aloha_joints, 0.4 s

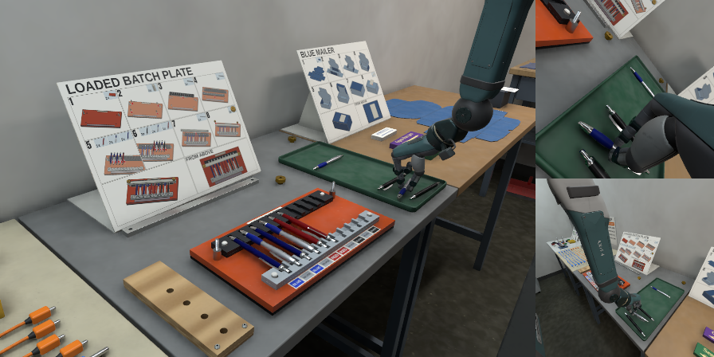R joints 99 43 133 -34 -12, -4 -429 23, -13 0 -99, 0 -100 0, 1, tips 15 33 125, 17 53 126, 6 44 67. Torso joints 727. Base. Camera 930 -78 460, -69 -58 -42, -66 75 5
[1.736, 0.751, 2.325, -0.592, -0.213, 0.01, 0.015, 0.033, 0.125, 0.017, 0.053, 0.126, 0.006, 0.044, 0.067, 0.727, 0.000, 0.000, 0.000]

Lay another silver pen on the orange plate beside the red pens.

[1.737, 0.704, 2.341, -0.562, -0.214, 0.00, 0.016, 0.040, 0.123, 0.017, 0.051, 0.125, 0.006, 0.044, 0.067, 0.727, 0.000, 0.000, 0.000]
